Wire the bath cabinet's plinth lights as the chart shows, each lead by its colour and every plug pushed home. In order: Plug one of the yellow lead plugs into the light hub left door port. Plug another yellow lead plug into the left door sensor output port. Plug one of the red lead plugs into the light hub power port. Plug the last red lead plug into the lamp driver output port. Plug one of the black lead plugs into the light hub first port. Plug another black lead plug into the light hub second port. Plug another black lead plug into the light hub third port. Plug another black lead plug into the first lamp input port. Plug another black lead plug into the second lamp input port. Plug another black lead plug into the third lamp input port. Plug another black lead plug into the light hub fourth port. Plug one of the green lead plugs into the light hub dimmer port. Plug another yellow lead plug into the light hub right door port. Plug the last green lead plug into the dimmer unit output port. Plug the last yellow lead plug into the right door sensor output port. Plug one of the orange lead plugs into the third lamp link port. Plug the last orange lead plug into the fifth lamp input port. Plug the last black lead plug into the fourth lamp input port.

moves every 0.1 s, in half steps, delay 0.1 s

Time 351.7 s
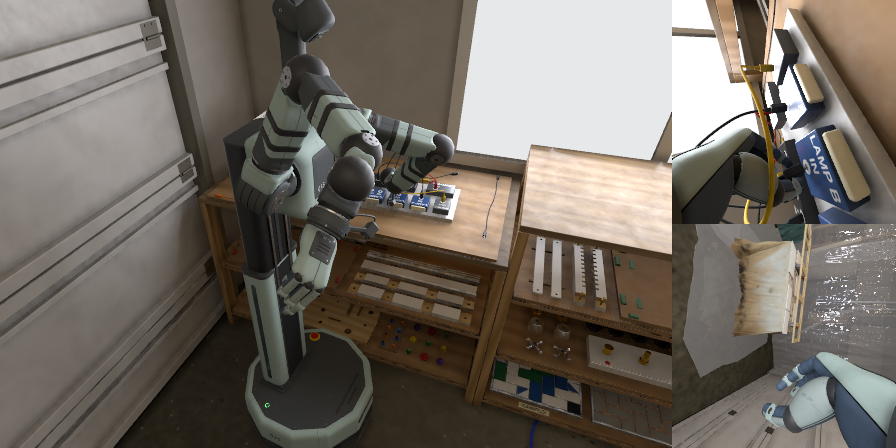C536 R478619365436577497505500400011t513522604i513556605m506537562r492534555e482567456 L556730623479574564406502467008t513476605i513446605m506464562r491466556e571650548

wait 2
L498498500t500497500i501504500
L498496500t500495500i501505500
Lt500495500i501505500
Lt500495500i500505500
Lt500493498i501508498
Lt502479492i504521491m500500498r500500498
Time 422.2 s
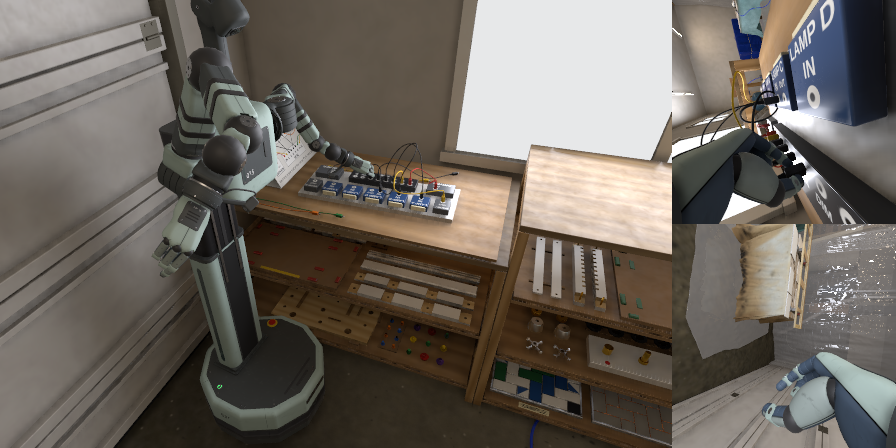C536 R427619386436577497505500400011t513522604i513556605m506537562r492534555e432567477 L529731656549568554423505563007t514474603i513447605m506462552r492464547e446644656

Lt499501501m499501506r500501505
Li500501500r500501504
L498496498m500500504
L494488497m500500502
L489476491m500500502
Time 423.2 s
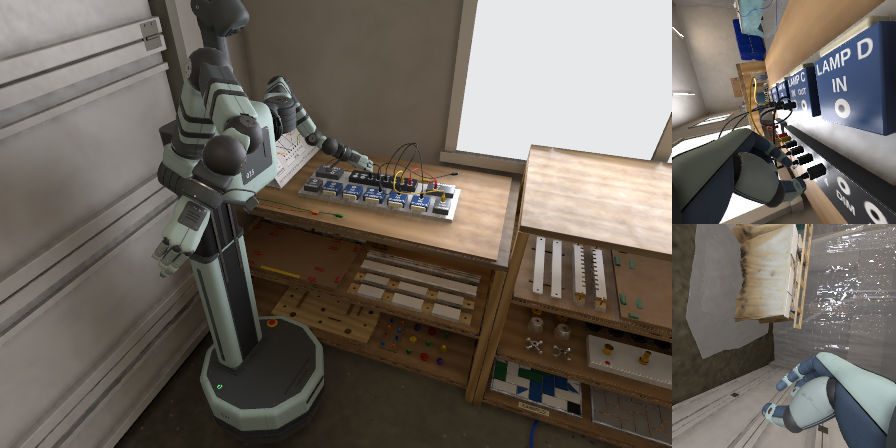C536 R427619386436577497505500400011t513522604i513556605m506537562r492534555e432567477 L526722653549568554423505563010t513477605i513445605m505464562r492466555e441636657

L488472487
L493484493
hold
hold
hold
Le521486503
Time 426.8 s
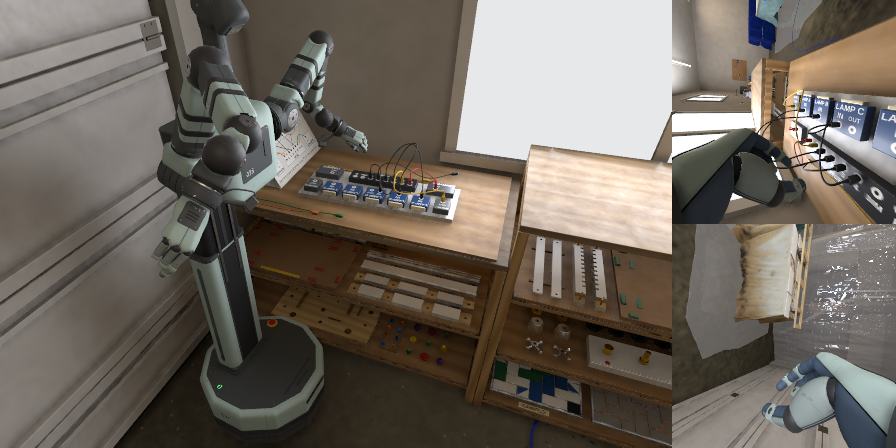C536 R427619386436577497505500400011t513522604i513556605m506537562r492534555e432566477 L518694643533584544414507551011t513477605i513444605m505464562r492466555e483592636

L504442483483490508500
L503466490491494505500
L503480496494496503500e512484468
L502482500494496501500e563510454
L502482500494496501500e613544435
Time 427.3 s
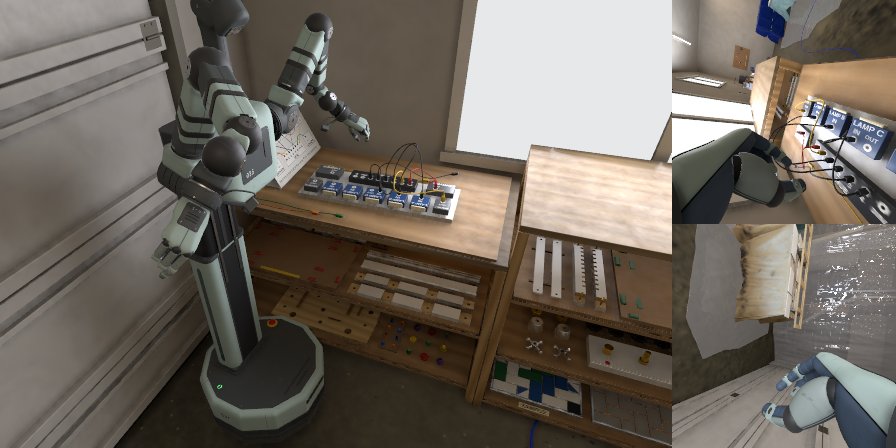C536 R427619386436577497505500400011t513522604i513556605m506537562r492534555e432567477 L520681639524591535410508543011t513477605i513444605m505464562r492466555e488579616

L503486496496498502500e619566434
L503492494e570548463
hold
hold
hold
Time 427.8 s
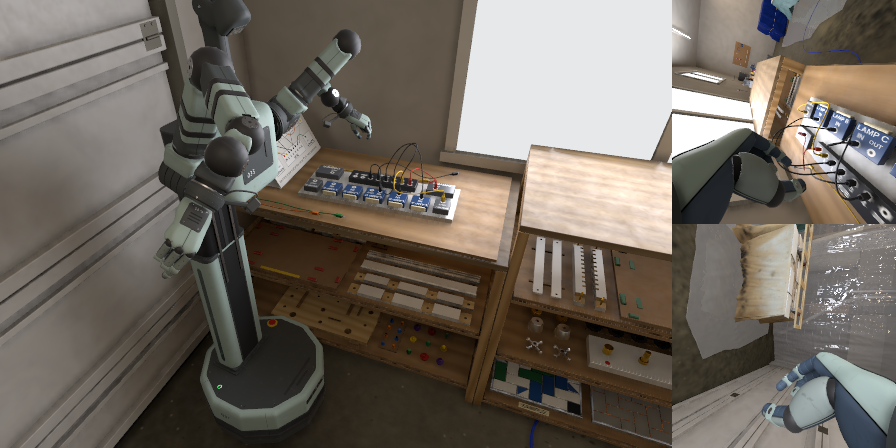C536 R428619385436577497505500400011t513522604i513556605m506537562r492534555e432567477 L521679638522592533409507541011t513477605i513444605m505464562r492466555e504588608

L496498501
hold
L502500498500500500500
hold
hold
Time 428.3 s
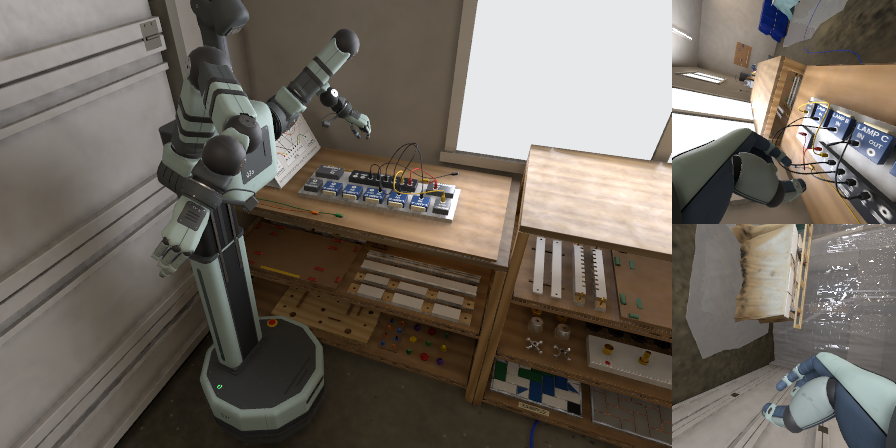C536 R427619386436577497505500400011t513522604i513556605m506537562r492534555e432567477 L520679638522592533409507541011t513477605i513444605m505464562r492466555e503588608

L494498499498500498500
L493500495496502499500
L495500493494502499500
L499502490494504497500e486494514
L498502488493504495500
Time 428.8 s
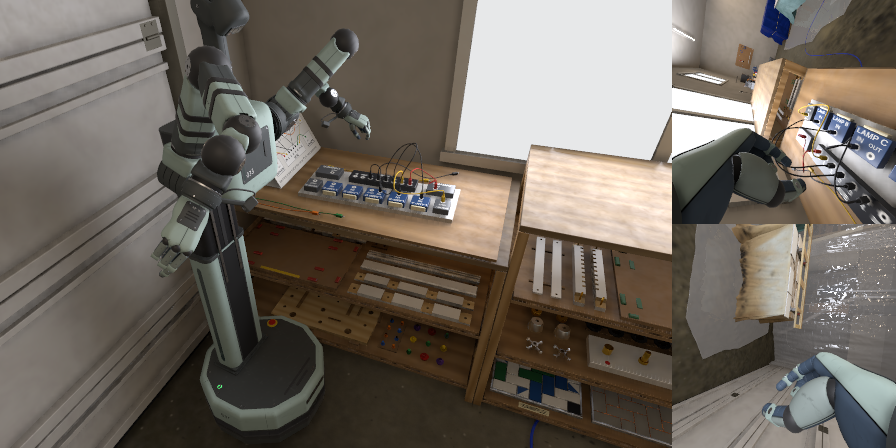C536 R426619386436577497505500400011t513522604i513556605m506537562r492534555e432567477 L520679637523592530410509542011t513477605i513444605m505464562r492466555e503588609

L496504484491506495500e479492525
L496504482487506496500e475492527
L497504478487508494500e474494532
L499504474485508492500e472498534
L502504469485510492500e470500536
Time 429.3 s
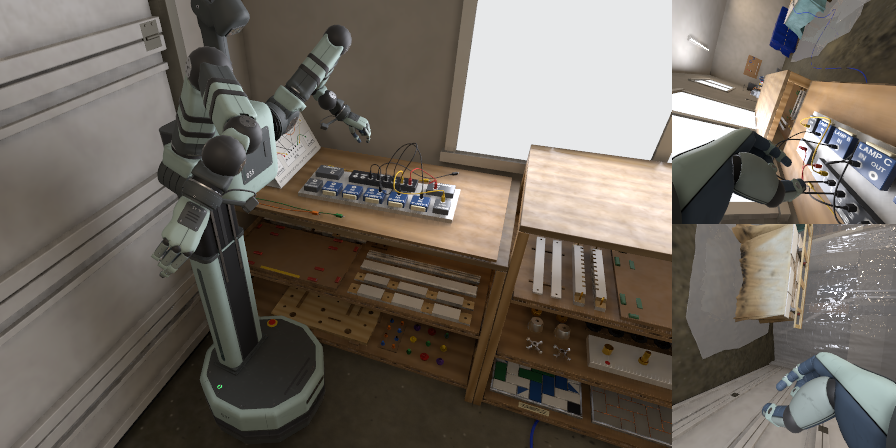C536 R427619386436577497505500400011t513522604i513556605m506537562r492534555e432567477 L520681633529594520413517545011t513477605i513444605m505464562r492466555e496586617

L504504465483512490500e467502539
L503502459482514488500e465506543
L504498455480516486500e463510545
L508496449478518485500e462514547
L509494444478518483500e462522547
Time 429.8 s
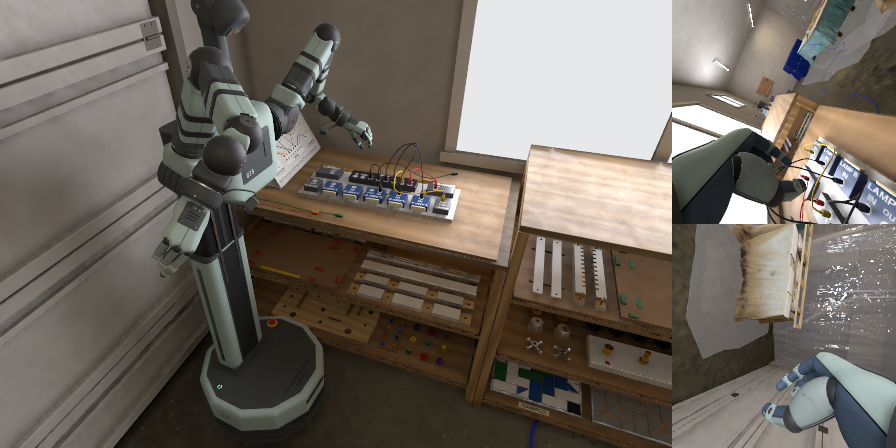C536 R427619386436577497505500400011t513522604i513556605m506537562r492534555e432567477 L522682622539592501421533551011t513477605i513444605m505464562r492466555e487587628

L511490440477520481500e462528547
L510486436477522481500e463532545
L510484434475522481500e465538545
L510486432475522481500e467546544
L508490434476520485500e473550540
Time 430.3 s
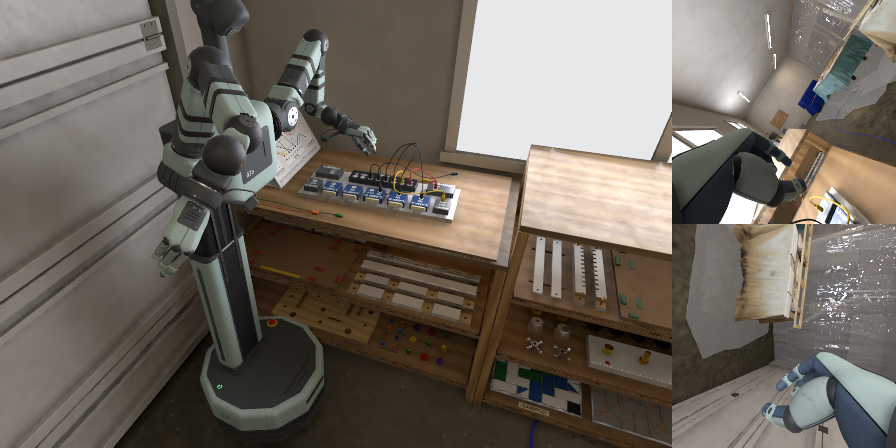C536 R427619386436577497505500400011t513522604i513556605m506537562r492534555e432567477 L526679605552581473439557555011t513477605i513444605m505464562r492466555e478595640

L506494433475520491500e476554535
L504500435474520499500e482556533
L504508433474520505500e488560530
L501514431477518511500e493562523
L501516427478520517500e498564518
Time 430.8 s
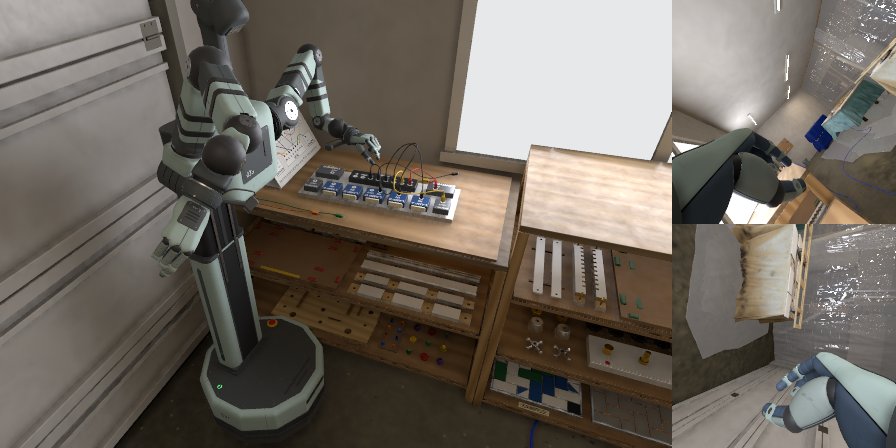C536 R427619386436577497505500400011t513522604i513556605m506537562r492534555e432567477 L528678586548569446451572549011t513477605i513444605m505464562r492466555e472609650

L501514425480522519500e506560513
L502510421482526520500e513560508
L500506419486526520500e520556501
L500498419490528519500e528550496
L498494420494528517500
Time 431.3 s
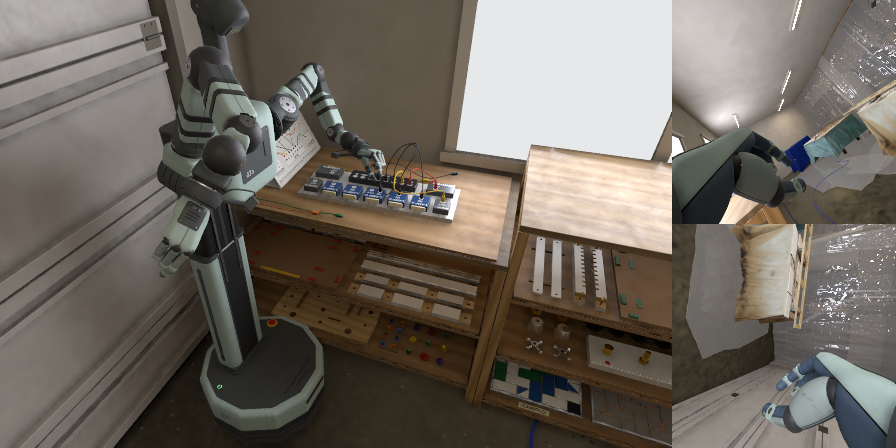C536 R427619386436577497505500400011t513522604i513556605m506537562r492534555e432567477 L528682565523564427449572547011t513477605i513444605m505464562r492466555e475626653

L496488420498530514500e539538487
L495484426502530514500
L495478430504528514500
L494476434507526511500
L494472440513526508500
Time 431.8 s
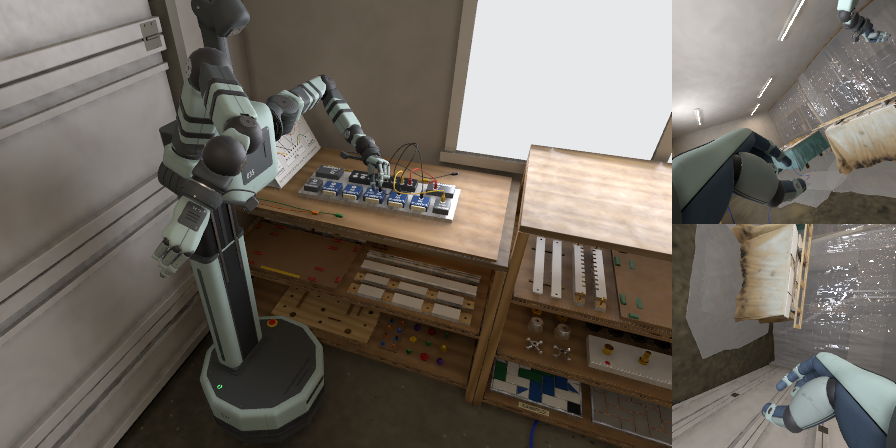C536 R427619386436577497505500400011t513522604i513556605m506537562r492534555e432567477 L526679544493564424453565560011t513477605i513444605m505464562r492466555e485635649

L495470448517524508500e547502472
Re502496498 L496468454521522505500e548486468
L499466462523518503500
Re502504498 L502460467526516501500e546466464
L505458475528512498500
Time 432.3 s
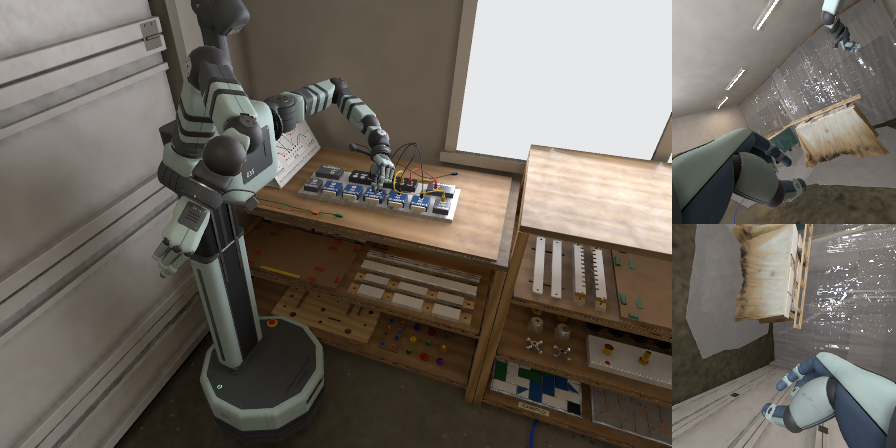C536 R427619386436577497505500400011t513522604i513556605m506537562r492534555e432567477 L525672532474574438463552577011t513477605i513444605m505464562r492466555e496635641

L506460485528508496500
L507458491528504496500e525452473
L508456499528500494500
L511452505529496492500
L511450509527492492500e509442475
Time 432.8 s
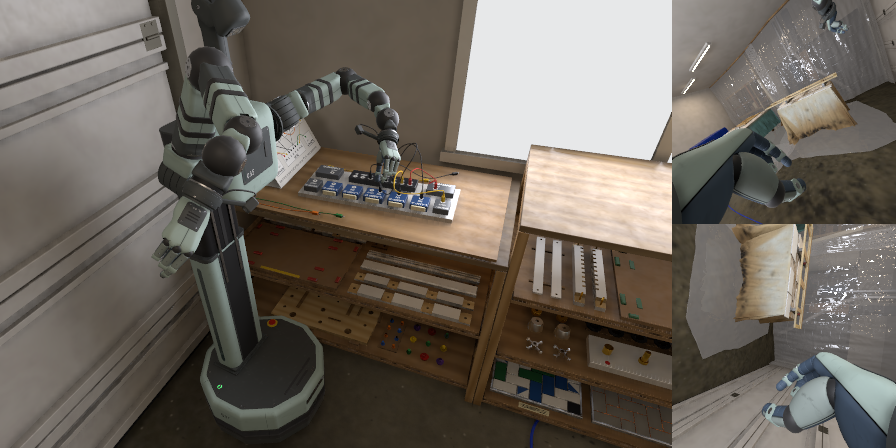C536 R427619386436577497505500400011t513522604i513556605m506537562r492534555e431567477 L528662529472588461470531590011t513477605i513444605m505464562r492466555e504623633

L512450513525490493500
L512450517525488491500
L510450519523486491500e492446481
L509448521521484491500
L507448525519482492500
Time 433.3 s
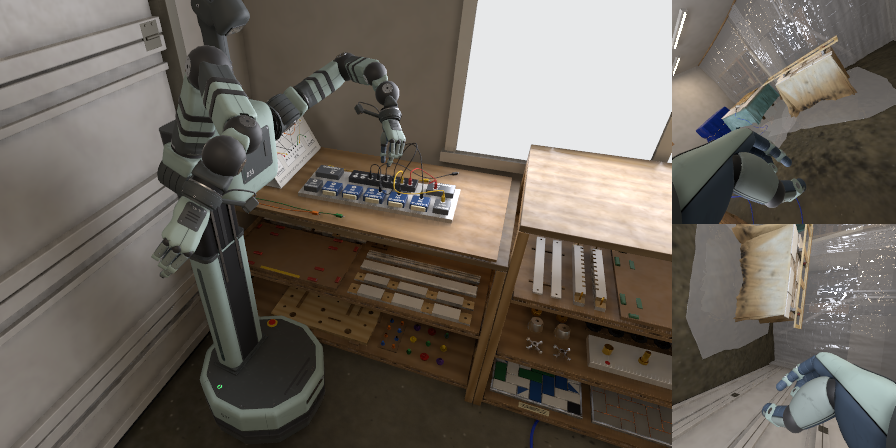C536 R427619386436577497505500400011t513522604i513556605m506537562r492534555e432567477 L532649533482596480462512592011t513477605i513444605m505464562r492466555e504609629

L505450526517482490500
L503452526515482490500e481454490
L503454526513482492500
L501458524511484493500
L499462522509484493500
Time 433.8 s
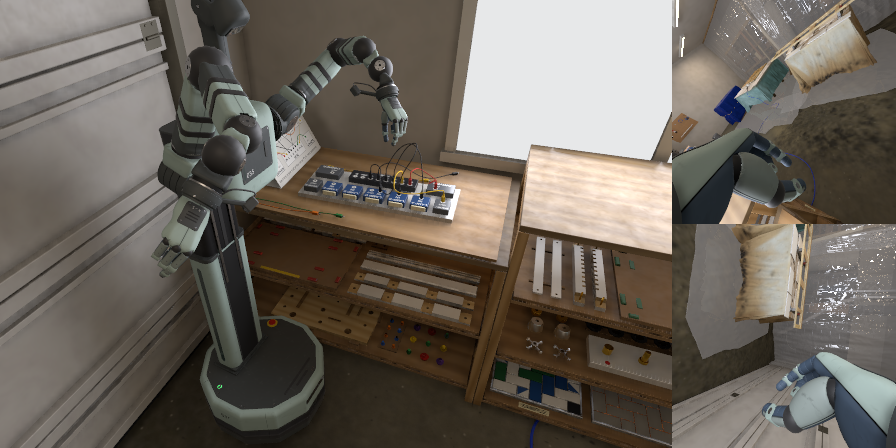C536 R427619386436577497505500400011t513522604i513556605m506537562r492534555e432567477 L534637540492599492447503585011t513477605i513444605m505464562r492466555e499598627

L499464522509486493500
L499468520507486495500
L496474517505488495500
L496478513503490496500
L495484511504494498500e488484498
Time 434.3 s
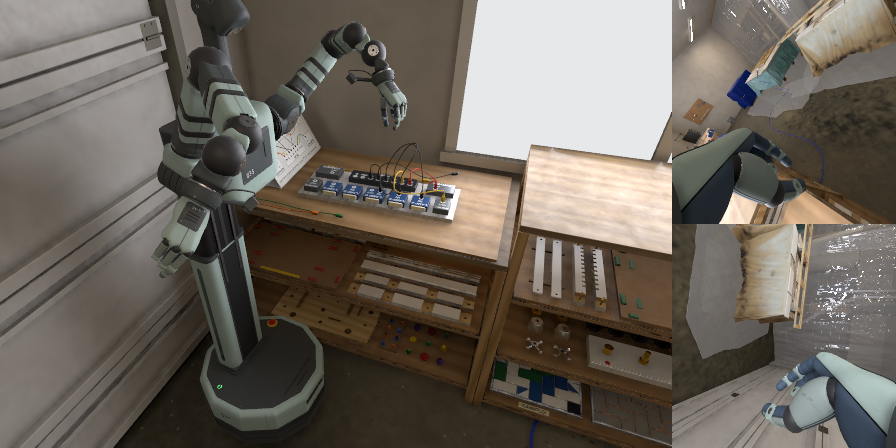C536 R427619386436577497505500400011t513522604i513556605m506537562r492534555e432567477 L535628546498600498437500577011t513477605i513444605m505464562r492466555e494592626

L497488508502496498500
hold
hold
hold
B501499503
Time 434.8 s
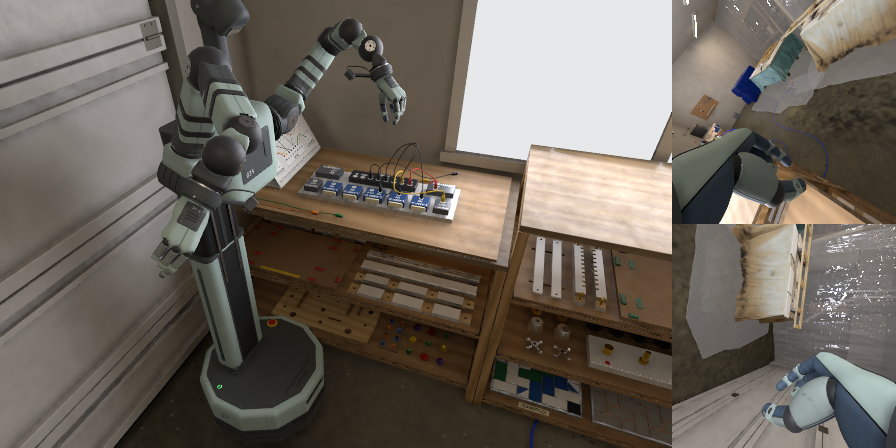C536 R427619386436577497505500400011t513522604i513556605m506537562r492534555e432567477 L535626548500600500434500575011t513477605i513444605m505464562r492466555e492590626

B504498510
B507496520
B510494529
B514491538
B517490547
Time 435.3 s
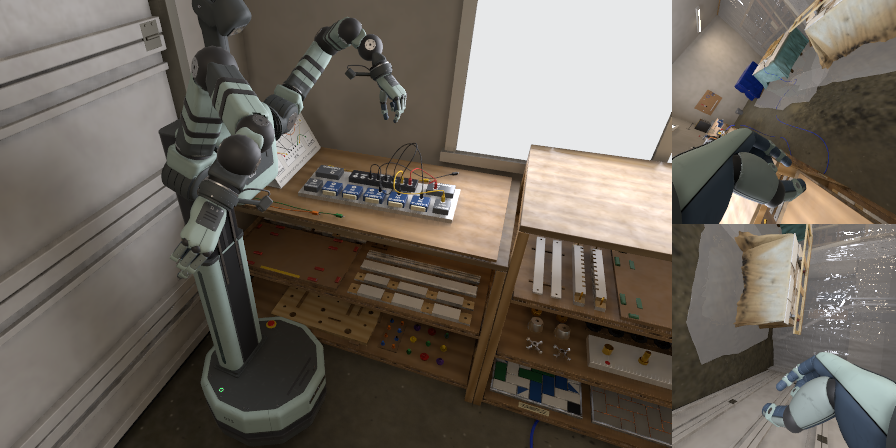C536 R437619384437577493510500401011t513522604i513556605m506537562r492534555e437567476 L536625552500600500430500572011t513477605i513444605m505464562r492466555e490590627

B520489555
B523487562
L496498502 B525486568
B527485573
B528485576
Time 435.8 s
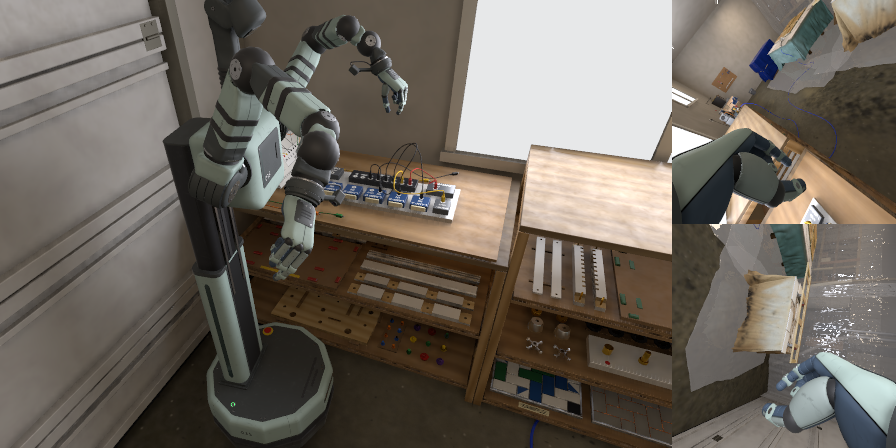C536 R482619383440577479533500406011t513522604i513556605m506537562r492534555e464567472 L539625570500600500415500553011t513477605i513444605m505464562r492466555e474590633

B529484580
B530484581
B531484582
B531484582
B529484580
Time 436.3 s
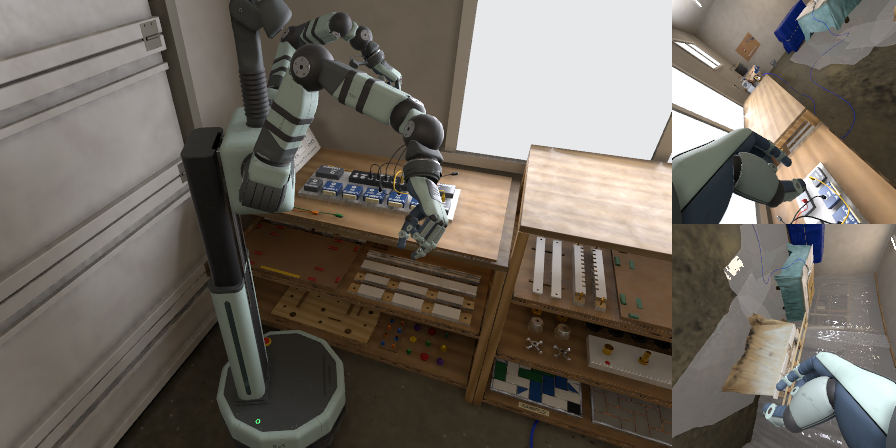C536 R533619396448577463557500418011t513522604i513556605m506537562r492534555e488567476 L537625590500600500404500528011t513477605i513444605m505464562r492466555e460590634

B528484577
B527485575
B526486570
B523487564
B521488557
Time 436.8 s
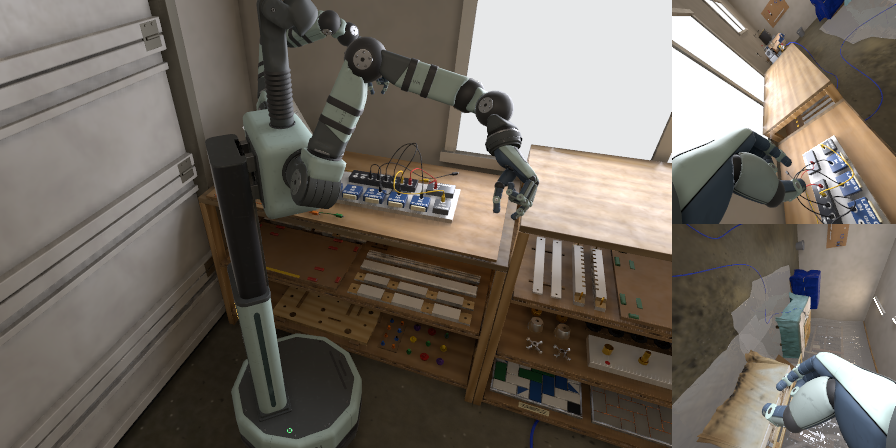C536 R580619422460577450578500437011t513522604i513556605m506537562r492534555e514567487 L530625611500600500400500500011t513477605i513444605m505464562r492466555e443590631

B518490549
B515492540
B511493532
B508495522
B504497513
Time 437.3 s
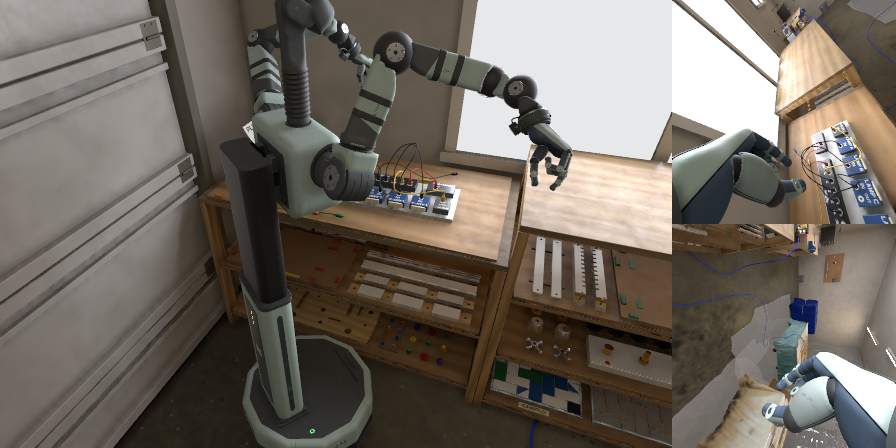C536 R604619445469577444588500452011t513522604i513556605m506537562r492534555e528567497 L523626622500600500401500483011t513477605i513444605m505464562r492466555e433590627

hold
B500500504
B500500509
B500500516
B500500522
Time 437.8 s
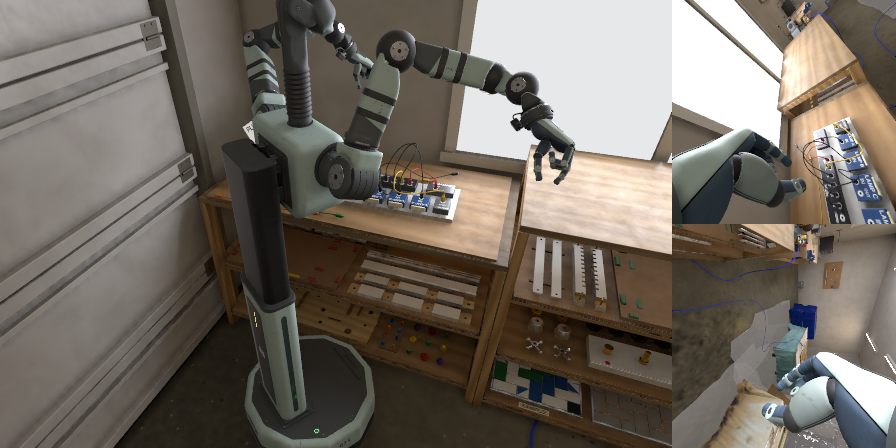C536 R607619450471577443589500455011t513522604i513556605m506537562r492534555e530567499 L520625624500600500402500480011t513477605i513444605m505464562r492466555e431590626

B500500528
B500500533
B500500538
B500500545
B500500550
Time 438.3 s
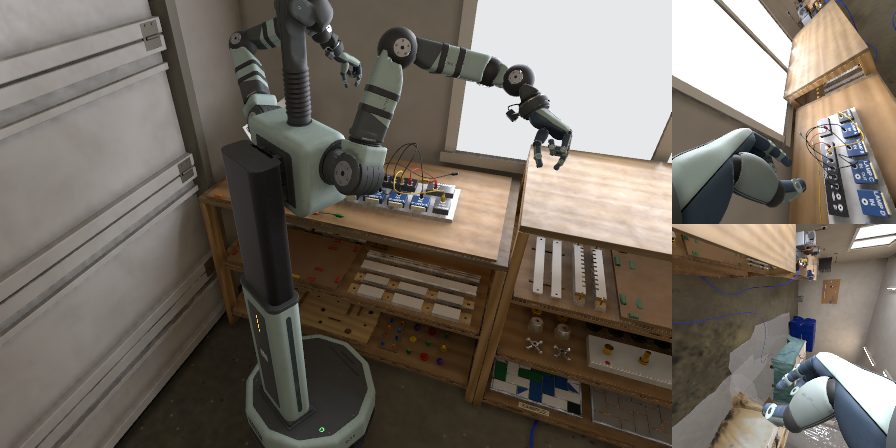C536 R614619466478577440594500465011t513522604i513556605m506537562r492534555e532567507 L507626630500600500405500469011t513477605i513444605m505464562r492466555e419590622

B500500553
B500500558
B500500563
B500500568
B500500570
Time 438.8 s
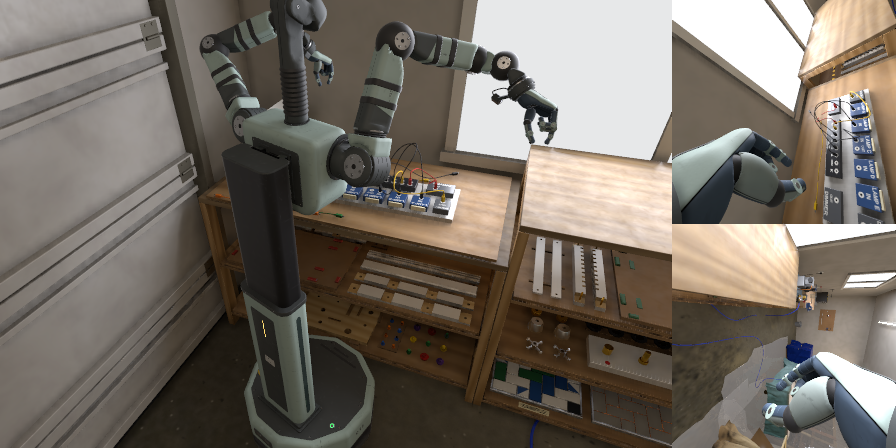C536 R620619499491577437599500485011t513522604i513556605m506537562r492534555e531567522 L482626637500600500413500450011t513477605i513444605m505464562r492466555e397590610

B500500574
B500500577
B500500579
B500500582
B500500584
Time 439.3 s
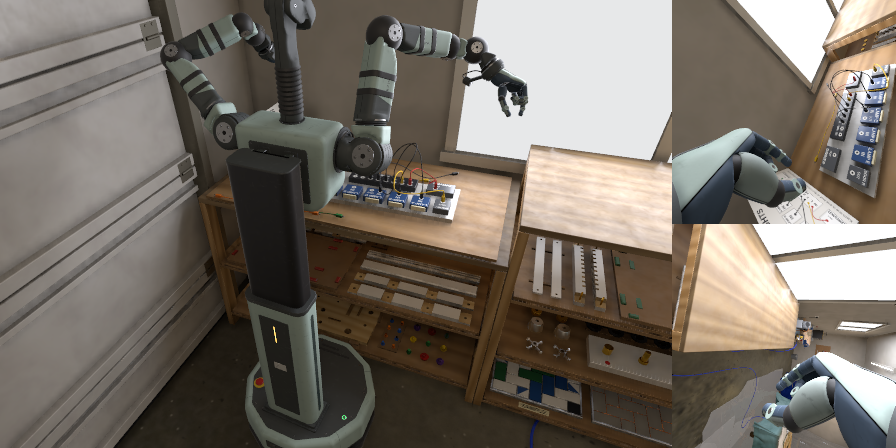C536 R617619548510577437599500516011t513522604i513556605m506537562r492534555e525567545 L444626637500600500433500426011t513477605i513444605m505464562r492466555e369590583

B500500585
B500500585
B500500586
B500500587
B500500587
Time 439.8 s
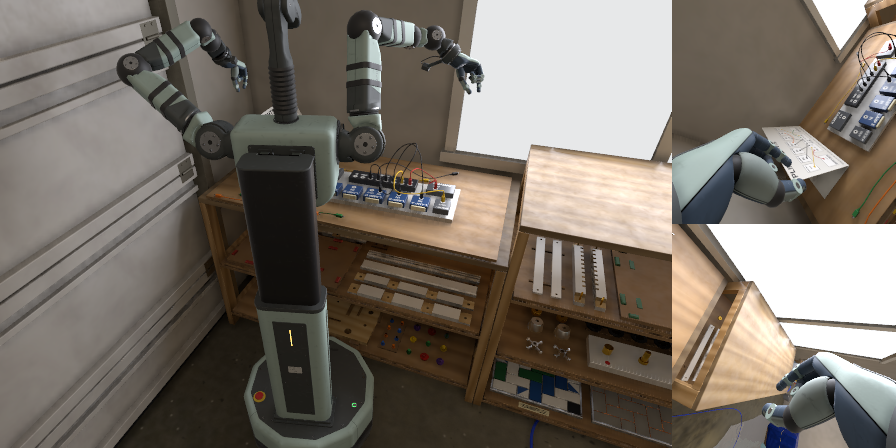C536 R601619591528577442590500543011t513522604i513556605m506537562r492534555e515567560 L409626627500600500456500410011t513477605i513444605m505464562r492466555e354590557

B500500586
B500500585
B500500583
B500500583
B500500581
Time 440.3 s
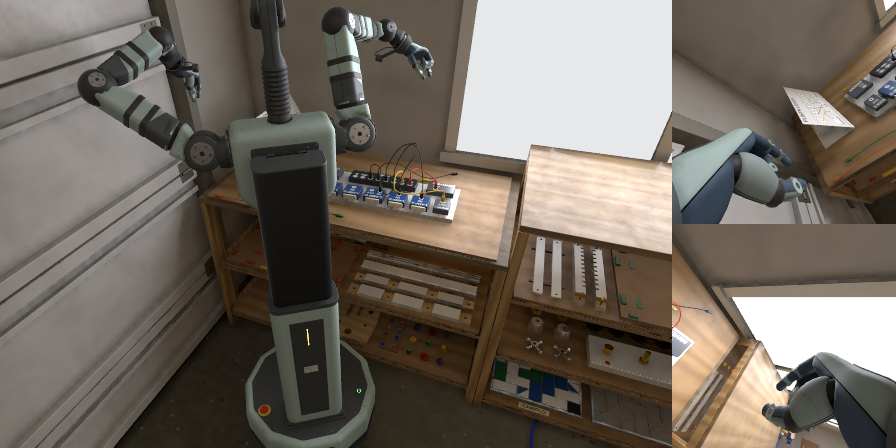C536 R566619634546577456570500572011t513522604i513556605m506537562r492534555e494567576 L373626602500600500490500400011t513477605i513444605m505464562r492466555e346590514

B500500577
B500500574
B500500571
B500500567
B500500564
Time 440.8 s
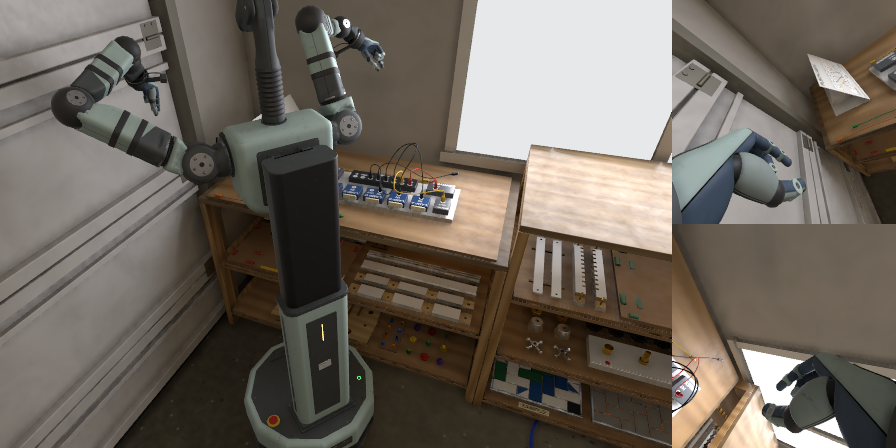C536 R532619656556577468549500587011t513522604i513556605m506537562r492534555e479567582 L354626577500600500515500401011t513477605i513444605m505464562r492466555e348590488

B500500558
B500500554
B500500549
B500500545
B500500540
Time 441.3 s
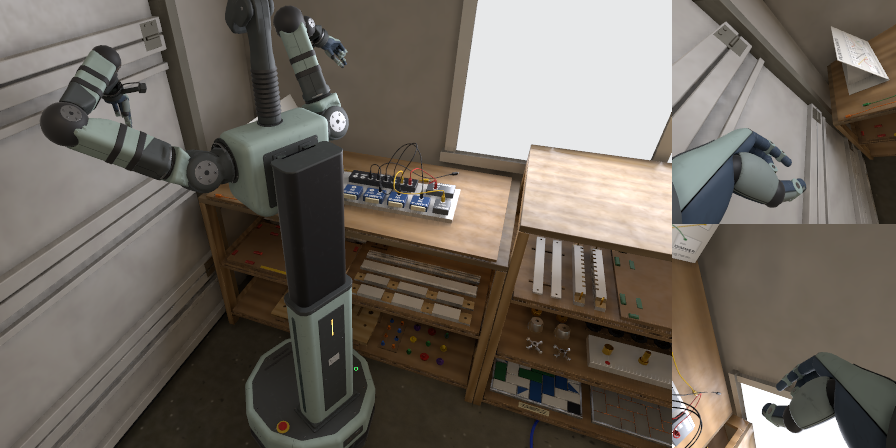C536 R500619668561577481530500595011t513522604i513556605m506537562r492534555e464567584 L343626553500600500536500407011t513477605i513444605m505464562r492466555e356590465

B500500533
B500500527
B500500522
B500500517
B500500511
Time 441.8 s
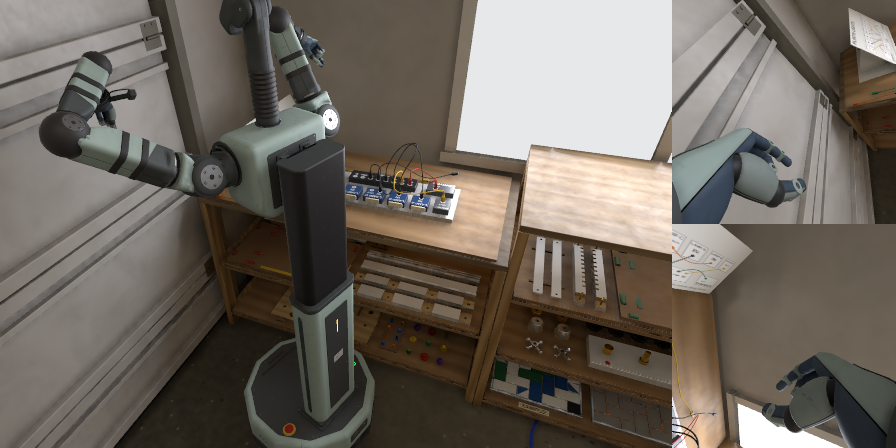C536 R481619672563577489518500598011t513522604i513556605m506537562r492534555e456567584 L339626538500600500547500412011t513477605i513444605m505464562r492466555e363590453

hold
hold
hold
R495510491501500506500
R483524480504502512500
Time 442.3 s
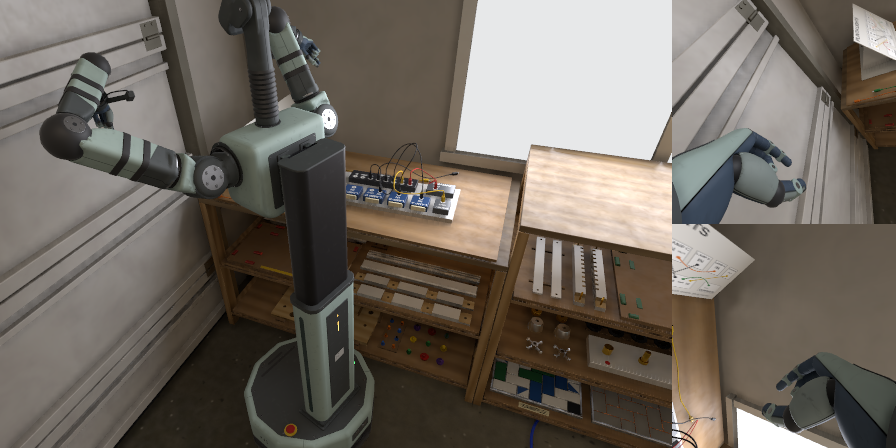C536 R478619672563577490516500599011t513522604i513556605m506537562r492534555e455566583 L339625536500600500549500413011t513477605i513444605m505464562r492466555e364590451

R474538471504502518500
R467548466507502521500
R461558463507504525500
R457564461508504529500
R457570461508504529500
